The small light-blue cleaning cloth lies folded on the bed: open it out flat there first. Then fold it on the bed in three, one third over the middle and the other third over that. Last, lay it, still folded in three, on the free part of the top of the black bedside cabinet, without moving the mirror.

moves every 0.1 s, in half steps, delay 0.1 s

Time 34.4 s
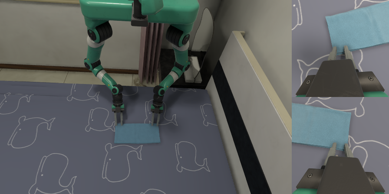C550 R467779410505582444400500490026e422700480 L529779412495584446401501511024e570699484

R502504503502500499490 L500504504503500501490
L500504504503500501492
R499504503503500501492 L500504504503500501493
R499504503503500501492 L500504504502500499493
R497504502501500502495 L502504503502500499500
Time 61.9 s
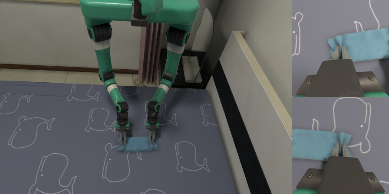C550 R477778374504583444400500493010e447707459 L522778378501583444400501500009e548707464

R501440502486490497500 L497438499485510502500
R501434502485488498500 L500434500484512501500
R502432499482488497500 L501432497481512500500
R502432499482488497500 L499432498481512500500
R500432500482488497500 L499432498482512502500
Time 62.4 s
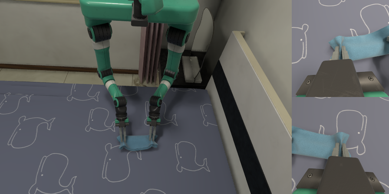C550 R477766375509577437401501486009e443706466 L522766378495577436400499507009e551706471

R500436500485488498500 L497436499484510501500
R502456499487492499500 L499456498488508500500
hold
hold
R500500500 L500500500
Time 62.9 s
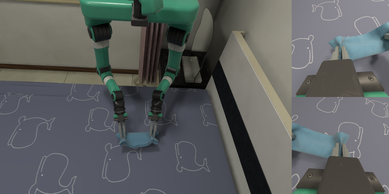C550 R478754375515569430402500480009e440706472 L521754378490570429401500514009e554705476

hold
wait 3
B500500501
B499501505
B498502511
B497502518
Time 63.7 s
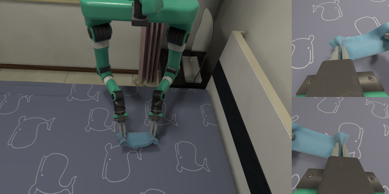C550 R478754375516569430402500479009e440705472 L522754378491569429401500513009e554705477

B497503524
B496504529
B495505534
B494506540
B493507545
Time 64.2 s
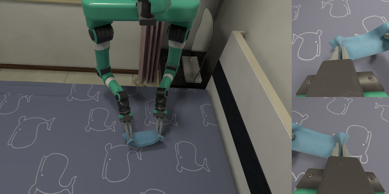C550 R490754376523569432405500469009e441705468 L533754384498569428400500503009e554705484

B492508550
B492508555
B491508560
B490509564
L500500500500498500500 B490510568
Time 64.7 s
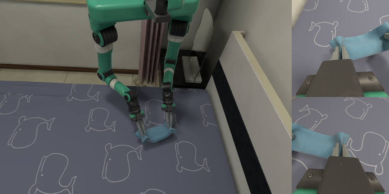C550 R511754381536569437413500450009e444705462 L551754397512569429401500483008e552705499

B489510572
R502500500500498500500 B488511575
B488511578
B488511580
B487511582
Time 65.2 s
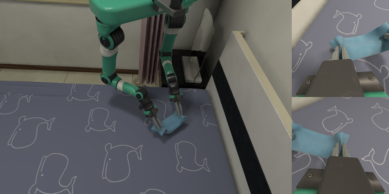C550 R537754394552569450431500428009e451706455 L572754421531570435410500456008e545705519

B487512584
B487512586
B487512587
B486512587
R497498501 B486513587
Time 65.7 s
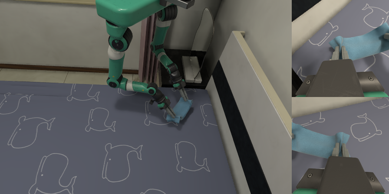C550 R562754418565569469457500410009e461706448 L586754454550569448428500430008e530705539

B487513586
R499500502 B487512586
B487511585
B487511584
B487512581
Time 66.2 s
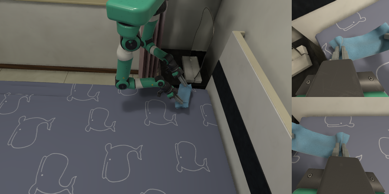C550 R578754449571569491487500401008e472705445 L589754491564569467454500411008e509705553

B488512579
B488511576
B489510574
B489510570
B490509566
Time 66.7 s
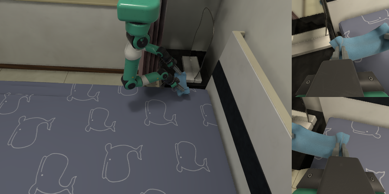C550 R583754479571569512516500401008e483705446 L582754523571569486481500402008e487705560

B491509562
B491508558
B492508553
B493507548
B494506543
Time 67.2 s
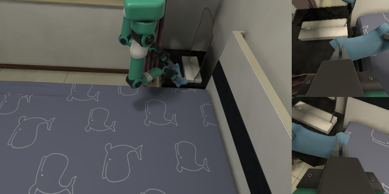C550 R581754502567569527537500407008e491705449 L571754545572569502503500400008e470705560

B494505537
B495505532
B496504526
B497503521
B498502515
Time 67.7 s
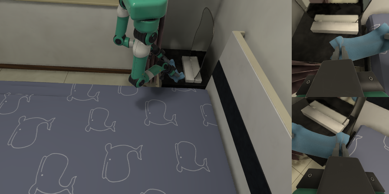C550 R578754515563569535548500412008e495705451 L562754556571569511515500401008e459705559

B499502509
hold
hold
hold
hold
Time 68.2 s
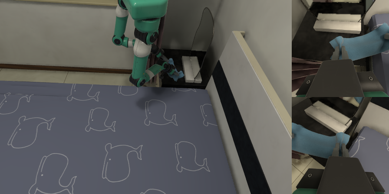C550 R577754518562569536550500414008e496705452 L561754558571569513517500402008e457705559

hold
hold
R496514526499502502500 L511516528499502504500
R492530551499506502500 L522532556500504508500
R489540573497506505500 L533540580498506509500
R490542577497506505500 L534540586498508509500
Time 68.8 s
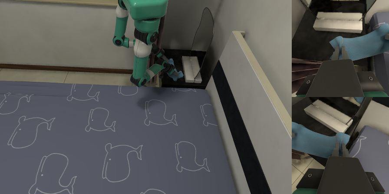C550 R576757521562570535549500413008e499706454 L562757562569571511516500401008e459705556

R488542575498506507500 L532540587499508511500
R486542574498508507500 L530542585500508510500
R487542573497508505500 L529542583500508510500
R489542573497508505500 L531542581500508510500
R496546557498516507500 L528544563501508512500
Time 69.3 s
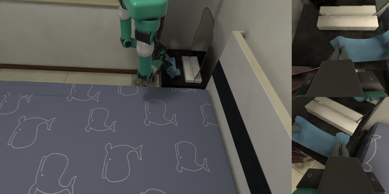C550 R574766538562573529543500410008e509706468 L570766581565576506509499400008e474707556

R503550538500524508500 L525548541500510515500
R513552517498532509500 L521552519500512515500
R516552504498532509500 L520552507499512513500
R516546500497524513500 L519546501500508510500
R516540498496512517500 L516540500500504508500
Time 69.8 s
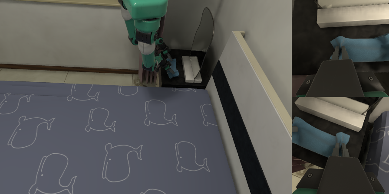C550 R575777546562576517526500403008e516702486 L576777590557582501501500400008e489705564

R516538498495504520500 L516538498501502506500
R514536499495500520500 L514534499501500506500
R510524500496500516500 L510524500
hold
hold
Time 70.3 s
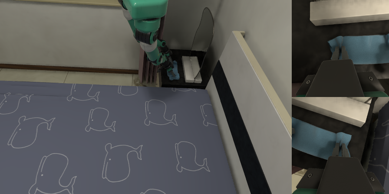C550 R579785546553584512521500402008e524695497 L579785590553585500500500400007e499702568

R498502499500502500500
hold
hold
hold
R499500496500502500508 L499500502498502500508
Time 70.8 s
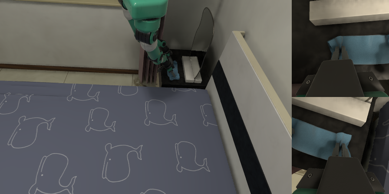C550 R579786546552585511521500402008e525694498 L579786590553585501500501400007e499702568

R500502492500504500510 L500502506498502500510
R500502490500506500505 L500502510500502500505
R501502487500506500508 L500502510500500500512
R501500489500506500500 L500500510
R501500489500506500513 L501500512500500500518
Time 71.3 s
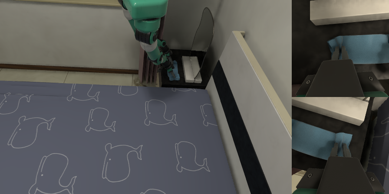C550 R579786545552585510518500402013e524695498 L579786591553585500499500400007e500701569

R501500489500506500500 L500500510
R501502487500506500500 L501502512
R501502481 L500502516
R500502475500502498500 L502500524
R501500471 L501500529
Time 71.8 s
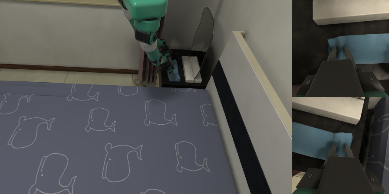C550 R579786542553585507514500401026e524696496 L579786594553585500499500400026e501700571

R500500469501500496500 L501500531
R502500468501500496500 L501500531
R501496471500498494500 L501498529
R495478481501490489500 L495478522501494498500
R486456487502482485500 L486456512501490496500
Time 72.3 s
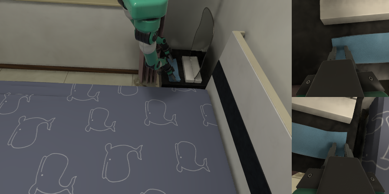C550 R579786535555583508514500401026e520701487 L580786600553585499499500400026e505698575

R471442491504474483500 L470444495500486494500
R457440492506468482500 L456442480500484494500
R441446496506466484500 L439448464502482491500
R428454500507462488500 L425454449501482489500
R418460500506462490500 L415460439501482489500
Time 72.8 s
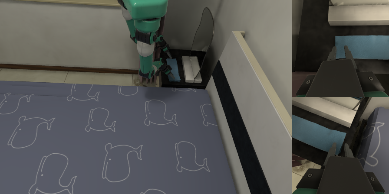C550 R572775533561576522533501405026e509706469 L573775599557582506509500400025e489705565

R411462500506460490500 L410462436501482489500
R411462500506460490500 L412462436501482489500
R411460500506460490500 L412462438501482489500
R411462500506460490500 L412462438501482489500
R415464499506462492500 L417464440501484489500
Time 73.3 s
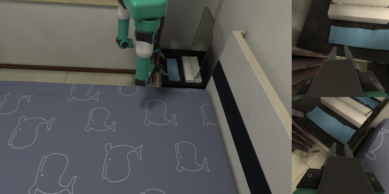C550 R553766533557570542559501419026e503706451 L554766586561578515523501403025e462705550

R440476501505474495500 L442474459502488491500
L472486478
R495496503 L495496495
hold
hold
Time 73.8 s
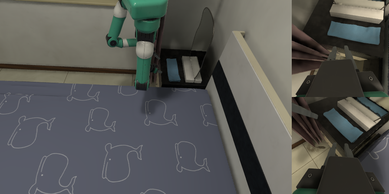C550 R542761533552567554572500431026e503704441 L542761578564574521531500405025e446701547

hold
hold
hold
hold
hold
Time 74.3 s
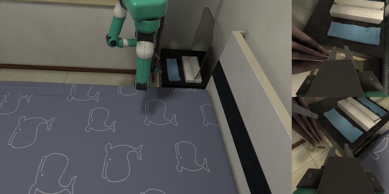C550 R542761533551567554572500431026e503704441 L542761578564574521531500405025e446701547

hold
hold
hold
hold
hold
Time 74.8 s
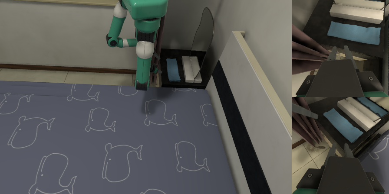C550 R542761533551567554572500431026e503704441 L542761578564574521531500405025e446701547

hold
hold
hold
hold
hold
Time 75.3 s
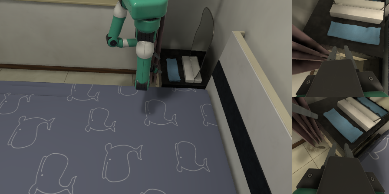C550 R542761533551567554572500431026e503704441 L542761578564574521531500405025e446701547

done
